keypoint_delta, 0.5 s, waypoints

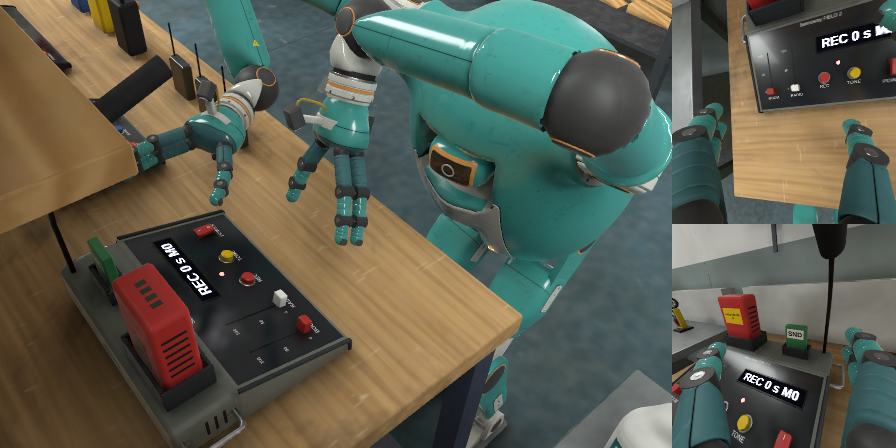R -220 578 672, -42 4 -91, -91 1 42, 126, tips 0 -75 146, 12 74 146, -12 74 147. L -18 578 613, -24 86 -45, -50 28 82, 126, tips 0 76 145, 12 -74 147, -12 -74 147. Camera 746, 0 70 71, 100 0 0

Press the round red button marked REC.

done
